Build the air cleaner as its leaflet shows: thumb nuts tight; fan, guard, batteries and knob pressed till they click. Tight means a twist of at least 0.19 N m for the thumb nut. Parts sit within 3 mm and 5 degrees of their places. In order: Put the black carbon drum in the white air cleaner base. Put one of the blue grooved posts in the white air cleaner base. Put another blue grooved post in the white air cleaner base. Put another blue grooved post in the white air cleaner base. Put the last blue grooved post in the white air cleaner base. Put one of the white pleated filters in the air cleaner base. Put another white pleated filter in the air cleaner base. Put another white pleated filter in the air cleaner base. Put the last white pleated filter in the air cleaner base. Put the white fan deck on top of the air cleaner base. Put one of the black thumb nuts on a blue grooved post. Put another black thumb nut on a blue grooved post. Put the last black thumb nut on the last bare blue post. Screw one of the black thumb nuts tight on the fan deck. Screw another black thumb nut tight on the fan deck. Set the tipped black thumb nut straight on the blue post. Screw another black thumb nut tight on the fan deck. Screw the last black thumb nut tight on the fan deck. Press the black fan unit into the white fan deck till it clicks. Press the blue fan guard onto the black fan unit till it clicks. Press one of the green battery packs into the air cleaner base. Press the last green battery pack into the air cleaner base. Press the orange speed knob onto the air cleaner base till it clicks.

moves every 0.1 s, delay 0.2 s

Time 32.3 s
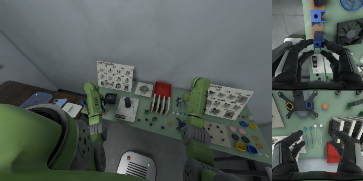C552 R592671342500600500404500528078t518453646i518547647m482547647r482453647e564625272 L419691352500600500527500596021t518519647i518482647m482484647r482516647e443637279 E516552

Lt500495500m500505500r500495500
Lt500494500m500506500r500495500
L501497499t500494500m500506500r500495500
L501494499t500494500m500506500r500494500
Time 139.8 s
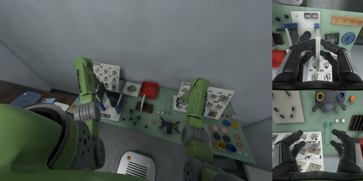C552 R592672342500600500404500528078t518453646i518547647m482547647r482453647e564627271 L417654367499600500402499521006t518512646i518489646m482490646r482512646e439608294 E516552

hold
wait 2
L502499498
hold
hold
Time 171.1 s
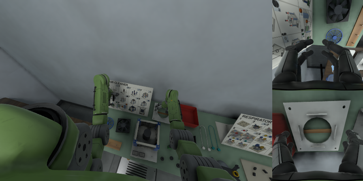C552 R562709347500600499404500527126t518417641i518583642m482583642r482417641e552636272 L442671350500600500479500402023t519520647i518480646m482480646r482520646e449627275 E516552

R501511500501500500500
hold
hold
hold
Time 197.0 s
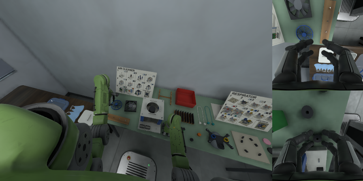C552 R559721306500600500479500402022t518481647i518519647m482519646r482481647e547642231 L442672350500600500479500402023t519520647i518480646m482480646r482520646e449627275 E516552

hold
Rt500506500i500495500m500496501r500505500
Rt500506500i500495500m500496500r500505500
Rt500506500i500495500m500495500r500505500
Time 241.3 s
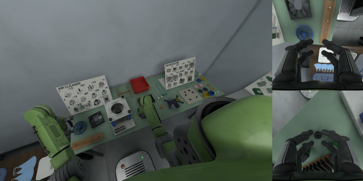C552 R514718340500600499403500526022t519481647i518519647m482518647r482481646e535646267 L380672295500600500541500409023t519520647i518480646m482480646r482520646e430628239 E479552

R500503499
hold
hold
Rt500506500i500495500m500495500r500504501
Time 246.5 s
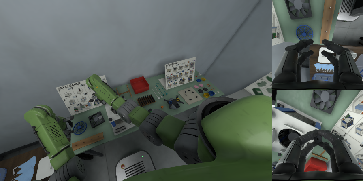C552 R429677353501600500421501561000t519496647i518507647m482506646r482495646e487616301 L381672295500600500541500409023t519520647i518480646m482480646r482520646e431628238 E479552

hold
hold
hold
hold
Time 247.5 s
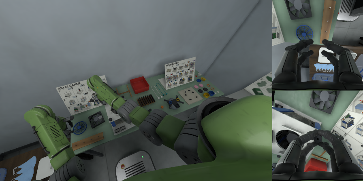C552 R429678353500600500421500561000t519496647i518507647m482506646r482495646e487616301 L381672295500600500541500409023t519520647i518480646m482480646r482520646e431628238 E479552

hold
R503501499
R503503500
R503504500
R502503499
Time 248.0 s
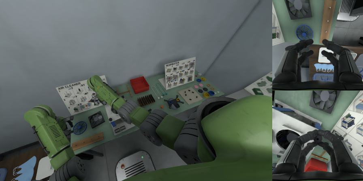C552 R430679353500600500421500561000t519496647i518507647m482506646r482495646e488617301 L381672295500600500541500409023t519520647i518480646m482480646r482520646e431628239 E479552

R502503499
R502502499t500507497i500490495m500491496r500509496
Rt500504498i500493497m500494498r500506498
R502500499
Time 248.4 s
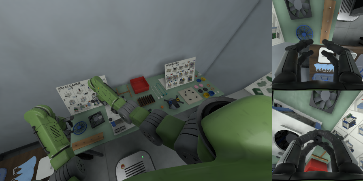C552 R430680353500600500421500561000t519496647i518507647m482506646r482494646e488617301 L381672295500600500541500409023t519520647i518480646m482480646r482520646e431628239 E479552

Rr500506497
hold
hold
R502501499
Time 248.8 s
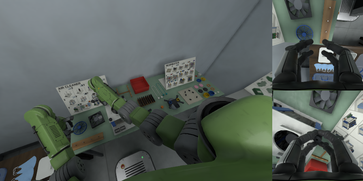C552 R430680353500600500421500561000t519495647i518507647m482506647r482494647e488617301 L381672295500600500541500409023t519520647i518480646m482480646r482520646e431628239 E479552

R502503499
R502504499
R501503500
R501502500
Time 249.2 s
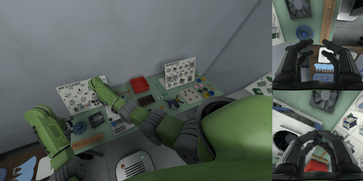C552 R430682353500600500421500561000t519495647i518507647m482506647r482494647e488617301 L381672295500600500541500409023t519520647i518480646m482480646r482520646e431628239 E479552

Rt500506498i500492497m500492497r500508497
Rt500507497i500490496m500491496r500509496
Rt500508496i500489495m500490495r500511495
Rt500509496i500487494m500489494r500512494
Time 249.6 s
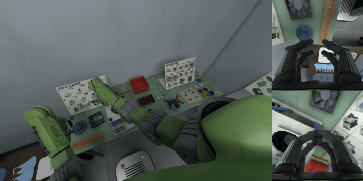C552 R430682353500600500421500561000t519496647i518507647m482506647r482494647e488617301 L381672295500600500541500409023t519520647i518480646m482480646r482520646e431628238 E479552

Rm500488494
Rt500502498i500493496m500495497r500506497
Rt500491499i500505498m500507499r500494499
Rt500484500i500513500m500514500r500486500
Ri500514501m500514501r500486501
hold
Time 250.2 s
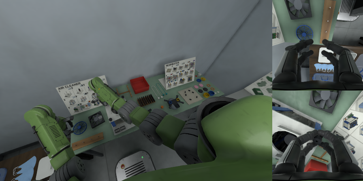C552 R430682353500600500421500561008t519487646i518511645m482511645r482489646e488617301 L381672295500600500541500409023t519520647i518480646m482480646r482520646e431628238 E479552

Rt500497500
Rr500498500
hold
hold
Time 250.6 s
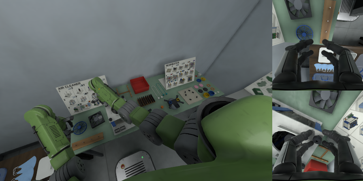C552 R430682353500600500421500561026t519479647i518521647m482521646r482479647e488617301 L381672295500600500541500409023t519520647i518480646m482480646r482520646e431628238 E479552

R506489501500483500500 L510499503500501500500t500501500i500499500m500499500r500501500
R511481503500466500500 L519499507500502500500
R515482505500454500500 L524498509500503500500t500501500
R517490506500449500500 L526498510500504500500i500499500
R517495507500446499500 L528498512500504500500
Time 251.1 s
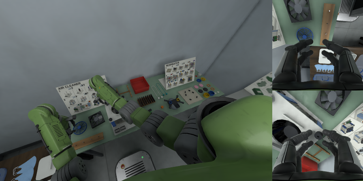C552 R434677355500600501401500516028t519479647i518523647m482521646r482479647e490618301 L388672298500600500538500407025t519521647i518480646m482479646r482520646e433628238 E479552

R518497507500446499500e507496503 L531499513500504500500
R517496507500446499500 L532499513500504500500
R516497506500446500500 L532499512501504500500
R516496506500446500500 L533498512501504500500
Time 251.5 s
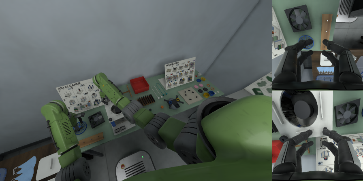C552 R439676357500600501413500451027t519479647i518522647m482521646r482479647e493618302 L398672302500600499533500406025t519521647i518479647m482479646r482521646e436629238 E479552

R517496506500446499500 L533498512500504499500
R517497506500446499500 L533498511500504499500
R516497506499446500500 L533499511500504500500
R516497506499446500500 L533499510500505500500
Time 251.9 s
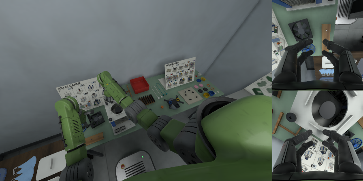C552 R447674361500600500481500402027t519479647i518522647m482521646r482479647e497617302 L413671308500600500527500404025t519521647i518479647m482479646r482521646e439630238 E479552

R516496507500446500500 L534498510501505499500
R516496506501445500500 L534498509501504499500
R516496506500446500500 L534499508500504500500
R517497506500446500500 L533499507500504500500
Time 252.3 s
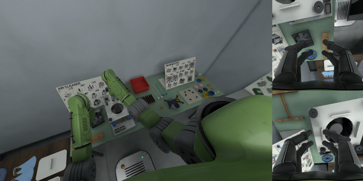C552 R452673363500600500547500412027t519479647i518522647m482521646r482479647e500616303 L425671312500600500521500402025t519521647i518479647m482479646r482521646e441630239 E479552

R516496506500446500500 L532499506500504499500e506498504
R516496506500446500500 L531499506501503499500e505498504
R516497506500446500500e507489503 L528500505501503499500
R516498506500446500500 L522504504500503500500
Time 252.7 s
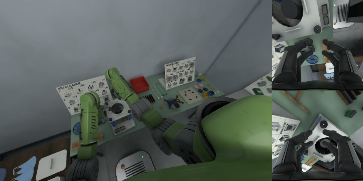C552 R459672367500600500598500478027t519479647i518522647m482521646r482479647e504614303 L439671315500600500516500401025t519521647i518479647m482479646r482521646e444630241 E479552

R516499506500447500500 L516507502
R513505505501455500500 L511509501
R510511504501465500500 L507509500501501499500
R506511501500478500500 L504506500
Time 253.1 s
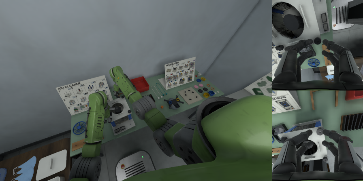C552 R464672369500600500592500540027t519479647i518522647m482521646r482479647e506611304 L445674316499600500514500401025t519521647i518479647m482479646r482521646e445631242 E479552

R503504501500489500500 L501503500
R501501499500496500500 L500501499500500500500
hold
hold
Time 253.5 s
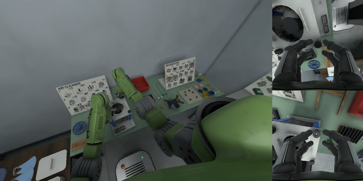C552 R466675370500600500581500559027t519479647i518522647m482521646r482479647e507611304 L446676317500600500513500401025t519521647i518479647m482479646r482521646e445633242 E479552

R501499499
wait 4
R500499499 L500500499
R499500498 L500501499
hold
hold
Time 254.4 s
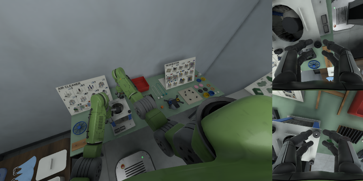C552 R466676370500600500581500559027t519479647i518522647m482521646r482479647e507611304 L446676317500600500513500401025t519521647i518479647m482479646r482521646e445633242 E479552

hold
R499505499500481500500t500501500i500498500m500499500r500502500 L500504498500480500500t500498500i500501500m500501500r500499500
R498510499500466500500t500505499i500493498m500493498r500507498 L499510498500462500500t500493497i500509497m500509497r500491497
R499512498500473500500t500502500i500498500m500498500r500502500 L499512498500469500500t500498500i500502500m500502500r500498500
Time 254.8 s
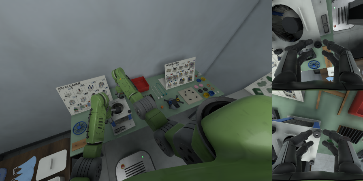C552 R465677370500600500575500566026t519479647i518521647m482521646r482479647e507611304 L446677317500600500522500402025t519520647i518479647m482479646r482520646e445633242 E479552

R500510499500489500500t500502499i500497499m500497499r500503499 L500510499500487500500t500496499i500506499m500506499r500495499
R500506499t500505498i500493498m500494498r500507498 L501506499t500491497i500513496m500513496r500487496
Rt500501500i500498500m500499500r500501500 L501503499t500502501i500498501m500498501r500502501
Rt500503500i500495499m500495499r500504499 Lt500505502i500494502
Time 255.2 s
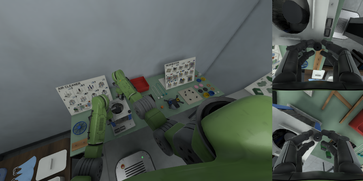C552 R465681370500600500557500582016t519483645i518516645m482516645r482485645e507612305 L446681316500600500549500413009t519513645i518488645m482488645r482512644e445637241 E479552

R501499499t500497502i500504502m500504502r500495502
hold
hold
Rt500499500
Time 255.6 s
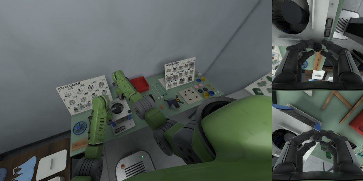C552 R465681370500600500557500582017t519483647i518516646m482516646r482484646e506612305 L446681316500600500548500412019t519518647i518482646m482483646r482517646e445637241 E479552

Ri500501500
Rt500504500i500497500m500497500r500503500 Lt500497500i500502500m500503500r500498500
R501499499501501500500t500505500i500495500m500495500r500505500 L500499499500501500500t500495500i500505500m500505500r500496500
R501499499501506500500t500505500i500495500m500495500r500505500 L500499499500505500500t500495500m500505500r500496500
R501499499500523500500t500505500i500494500m500495500r500505500 L500500499500522500500t500495500i500505500m500505500r500496500
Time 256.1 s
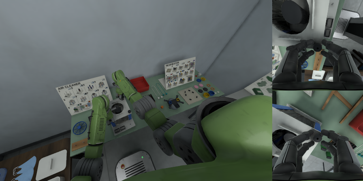C552 R465681370500600500558500582014t519485647i518515647m482515647r482484647e507612304 L446681316500600500548500412015t519515647i518484646m482484647r482516646e445637241 E479552

R501500498500541500500t500505500i500494500m500495500r500505500 L501500498500541500500t500495500i500505500m500505500r500496500
R500500499500551500500t500505500i500494500m500495500r500505500 L500499499500551500500t500495500i500505500m500505500r500495500
R500500498500553500500t500505500i500494500m500495500r500506500 L500499499500553500500t500495500i500505500m500505500r500495500
R500498499500553500500t500505500m500495500r500506500 L500499499500554500500t500495500i500505500m500505500r500495500
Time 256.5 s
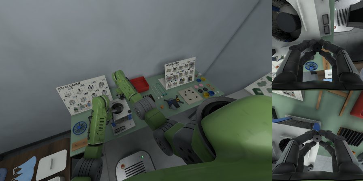C552 R465681370500600500593500536000t519492647i518508647m482509647r482491647e507614304 L446681316500600500492500400001t519508647i518491647m482491647r482510646e445635241 E479552

R501499499500553500500t500506497i500491496m500491496r500509496 L501499499500553500500t500497500i500505500m500504500r500495500e500490499
R501499499501553500500t500517491i500475486m500477487r500523487 L501500499500553500500t500496498i500507497m500506497r500494498
R501500498501553500500t500525484i500464475m500465476r500534476 L500500499500553500500t500485492i500522488m500521489r500479489
R500499499500553500500t500527483i500463473m500464474r500536474 L500499499500553500500t500476485i500534477m500533478r500467478
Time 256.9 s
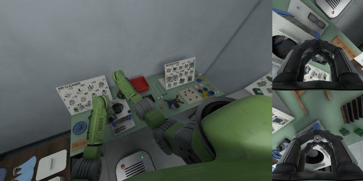C552 R465681370500600500596500471000t519495646i518505647m482506646r482495646e507617304 L446681316500600500432500427000t519505647i518493647m482494647r482507647e445632240 E479552

R500499499500553500500m500464475r500535476 L501499499501553500500t500473483i500537474m500536475r500464475
R501499500500553500500 L501499499500553500500m500533476
R501499499500554500500 L501499499500554500500r500466476
R501499499500554500500 L501499499500553500500e500489500
